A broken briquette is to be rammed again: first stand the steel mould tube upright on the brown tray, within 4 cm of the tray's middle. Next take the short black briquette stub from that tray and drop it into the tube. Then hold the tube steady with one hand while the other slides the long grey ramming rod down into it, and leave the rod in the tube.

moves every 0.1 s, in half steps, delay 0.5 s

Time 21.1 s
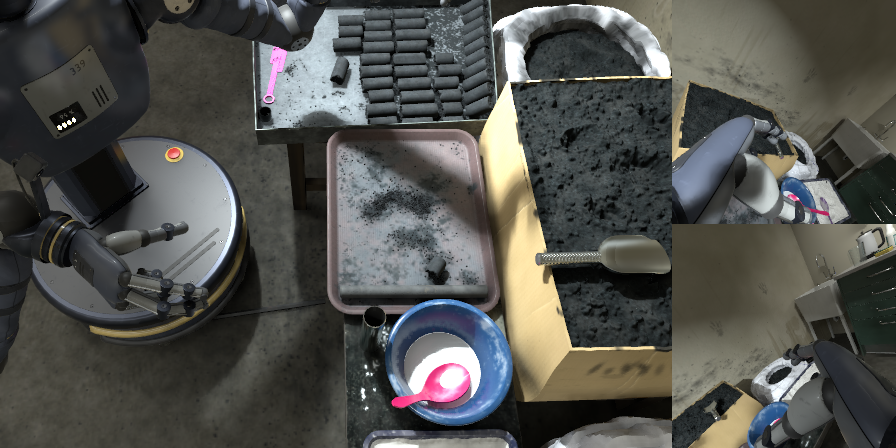C562 R458668327591535524533478408096t515488623i524605624m506606625r490540566l479539560e366723313 L534661437495526404400506507086t515505624i524406626m506402625r490460566l479461560e482726488

L493536434523516477500i500499500r500500501l500500501
L493538434521516479500l500500501
L493538434523518480500t500502500r500500501
L493536434524518479500
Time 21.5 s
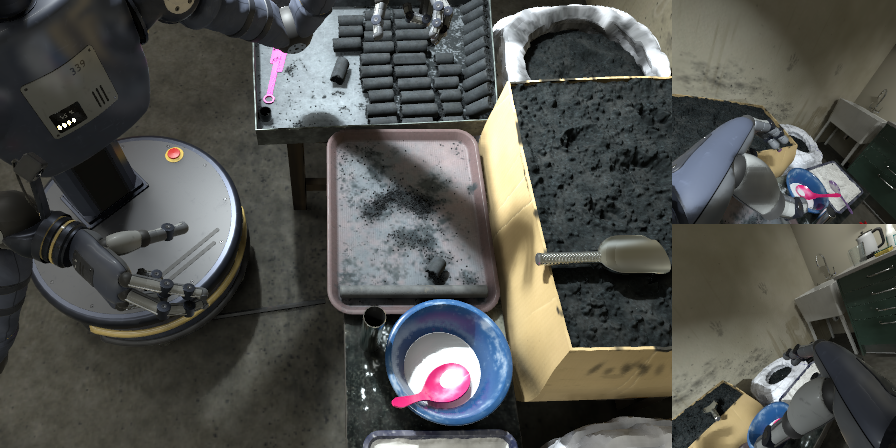C562 R458668327591535524533478408096t515488623i524605624m506606625r490540566l479539560e366723313 L532669424488542410404518521071t515496624i524411625m506409625r490460566l479461560e482726487

L492536433523516477500
L490536434523516477500
L490536434523518480500
L492536433523518480500
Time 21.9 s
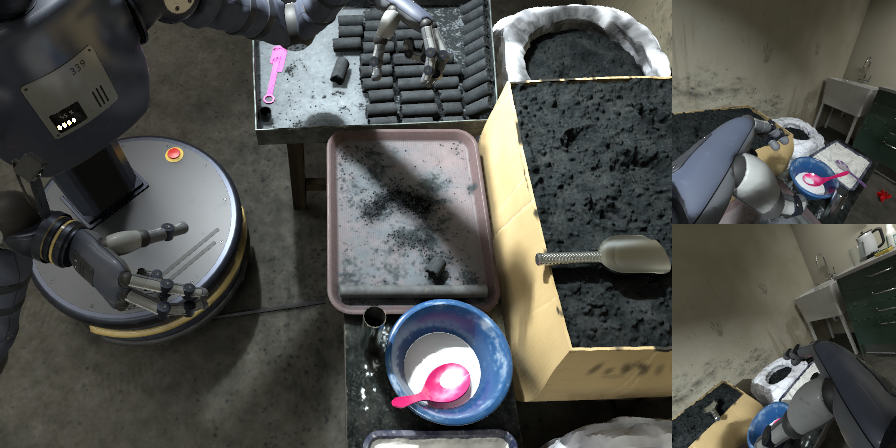C562 R458668327591535524533477408096t515488623i524605624m506606625r490540566l479539560e366723313 L530678410485559421412528538068t515495624i524411626m506411625r490460566l479461560e484724487

L492538433523518477500e529484466
L492538433523518477500
L490538431521516479500
L489536433521516479500
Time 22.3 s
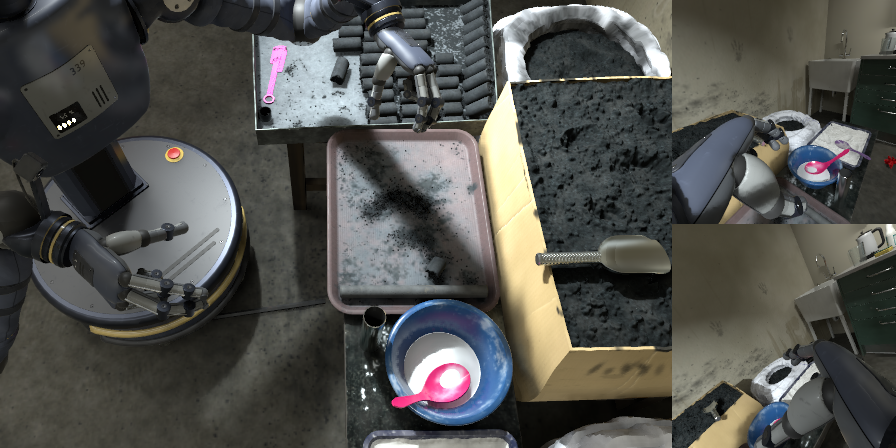C562 R458668327591535524533477408096t515488623i524605624m506606625r490540566l479539560e366723313 L529687396486575435423533554069t515496625i524411625m506411625r490460566l479461560e490720486

L489536433523518477500
L490538431524518479500
L492540433523518480500
L490538434521518479500
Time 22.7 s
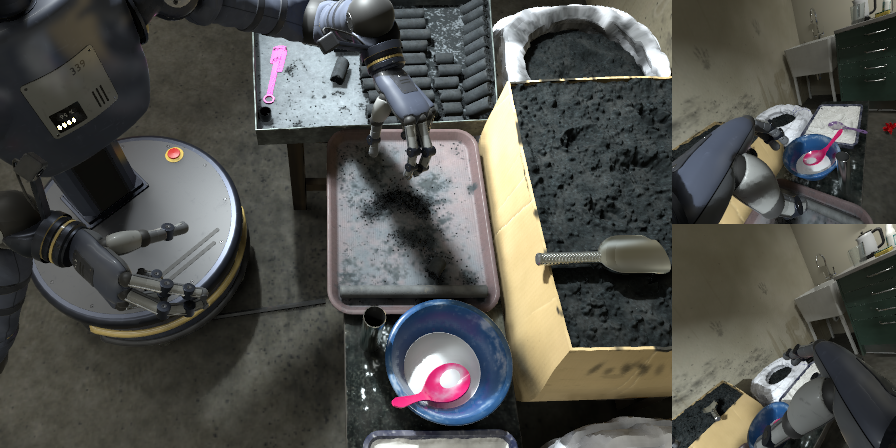C562 R458668327591535524533477408096t515488623i524605624m506606625r490540566l479539560e366723313 L527695382491587451437533570069t515496625i524411625m506411625r490460566l479461560e496715479

L489538433523516477500
L489538433523516477500
L489540433521518479500
L489540435521518479500
